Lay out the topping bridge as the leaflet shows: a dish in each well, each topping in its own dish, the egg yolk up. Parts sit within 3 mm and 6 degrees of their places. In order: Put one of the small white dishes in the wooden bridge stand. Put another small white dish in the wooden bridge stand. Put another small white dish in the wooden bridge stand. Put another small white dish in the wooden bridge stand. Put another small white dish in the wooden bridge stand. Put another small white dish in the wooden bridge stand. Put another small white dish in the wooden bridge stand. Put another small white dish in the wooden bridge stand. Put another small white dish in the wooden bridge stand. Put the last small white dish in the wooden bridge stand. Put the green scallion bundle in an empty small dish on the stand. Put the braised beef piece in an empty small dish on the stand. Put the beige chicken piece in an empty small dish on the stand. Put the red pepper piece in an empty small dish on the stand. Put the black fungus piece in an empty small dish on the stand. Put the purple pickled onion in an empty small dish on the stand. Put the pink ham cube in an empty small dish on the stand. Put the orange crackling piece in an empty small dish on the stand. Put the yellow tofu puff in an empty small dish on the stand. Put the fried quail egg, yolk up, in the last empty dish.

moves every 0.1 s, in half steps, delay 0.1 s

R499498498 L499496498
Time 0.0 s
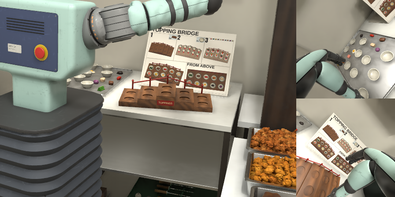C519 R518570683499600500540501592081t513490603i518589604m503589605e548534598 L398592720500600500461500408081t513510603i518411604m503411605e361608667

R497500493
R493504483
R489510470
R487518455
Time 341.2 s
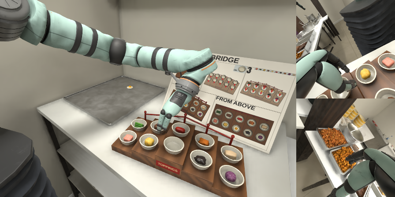C528 R473527209499600501596501471081t513490603i518589604m503589605e406478156 L514568336477597511545500589011t513478604i513444605m505464562e474526387

L565494502491500480500t500499500i499500500m500499500
L567496504491498480500t500499500i500501500m500500499
L566500501491498480500m500500501
L566506501493498482500t500498500m500500499
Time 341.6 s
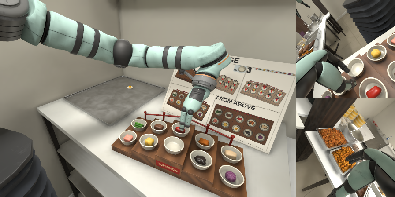C528 R473527209499600501596501471081t513490603i518589604m503589605e406478156 L530567337491600504545501589010t513476604i513445605m505463561e479526381

L562518502493498482500t500501500i500499500m500500501
L554528502494500483500
L535528501496500487500
L518526501
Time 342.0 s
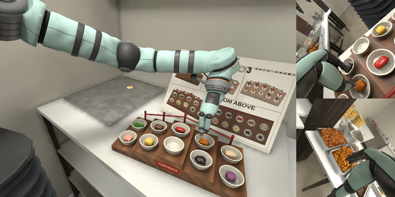C528 R473527209499600501596501471081t513490603i518589604m503589605e406478156 L543572337502600498544501590010t513477604i513444605m505464562e484527371

L507518501
L500510500501500496500
L497504500
hold
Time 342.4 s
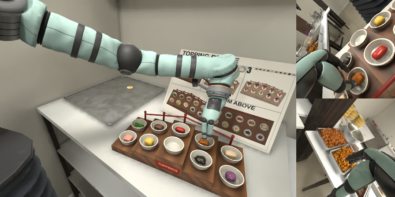C528 R473527209499600501596501471081t513490603i518589604m503589605e405478156 L545576337505600498544500590011t513477604i513444605m505464562e485528368

hold
L500502500
L500506500
L499510501
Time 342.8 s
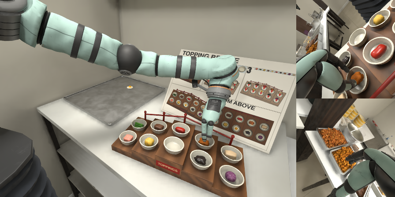C528 R473527209499600501596501471081t513490603i518589604m503589605e405478156 L546577337505600498544500590011t513477604i513444605m505464562e485528368

L499512501
L499508501
L497506500
L497504500
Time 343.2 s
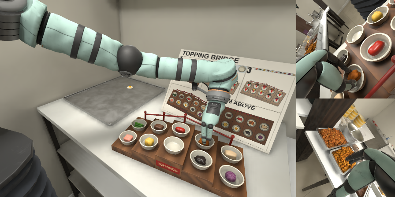C528 R473527209499600501596501471081t513490603i518589604m503589605e405478156 L546580337505600498544500590011t513477604i513444605m505464562e485528366

L497500500
hold
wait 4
L496496499
hold
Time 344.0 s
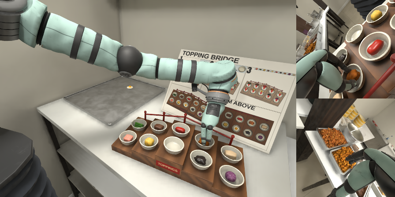C528 R473527209499600501596501471081t513490603i518589604m503589605e405478156 L546581337505600498544500590011t513477604i513444605m505464562e485529366

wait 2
Lt500496500i500503500
L497498500
Lt500496500i500503500
Lt500496500i500504500
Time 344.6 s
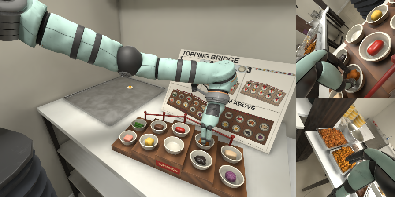C528 R473527209499600501596501471081t513490603i518589604m503589605e405478156 L546581337505600498544500590007t513474604i513446605m505464562e485529366

hold
Lt500501500i500501500
Lt500500499m500500499
Li500499500
Lt500498500i500501500
Lm500500499
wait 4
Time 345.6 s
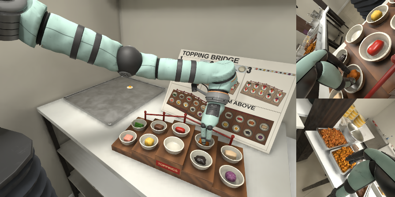C528 R473527209499600501596501471081t513490603i518589604m503589605e406478156 L546581337505600498544500590004t513472604i513448605m505463561e485529366

L499498501
L500498503
L499498504
L499498504
hold
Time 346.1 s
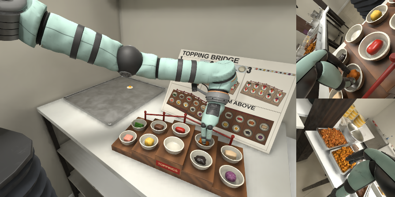C528 R473527209499600501596501471081t513490603i518589604m503589605e406478156 L546581338505600498544500590004t513472604i513448605m505463561e486529366

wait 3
L499496501i500500501
Lt500501500i500499500
Lt500502500i500498500
Lt500503500i500497499
hold
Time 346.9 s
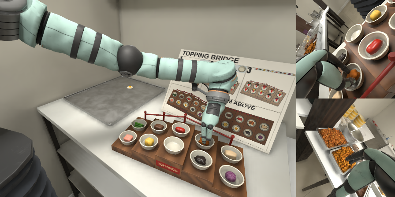C528 R473527209499600501596501471081t513490603i518589604m503589605e406478156 L546581338505600498544500590006t513473604i513447606m505463561e486528366

hold
Lt500501500m500500501
L497494500t500501500i499500500
L497490500
L497484500i500501500m500500501
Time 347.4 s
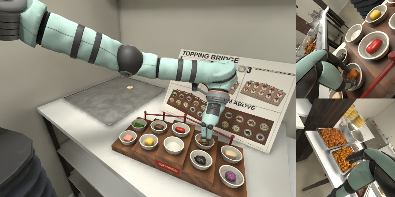C528 R473527209499600501596501471081t513490603i518589604m503589605e405478156 L546581338505600498544500590009t513475604i513445605m505464561e486528366

L497478500
L496474499
L497474500
L497478500
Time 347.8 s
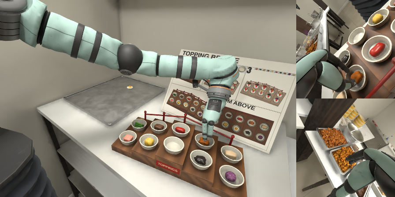C528 R473527209499600501596501471081t513490603i518589604m503589605e405478156 L546577338505600498544499590009t513476604i513445605m505464562e485527367

L497488500
hold
hold
L497490500
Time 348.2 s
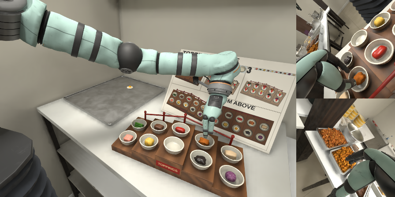C528 R473527209499600501596501471081t513490603i518589604m503589605e405478156 L546575338505600498544500590009t513476604i513445605m505464562e486527368

L496482501500498500500
L492474511500494500500
L485468527500488500500
L475466548499478501500
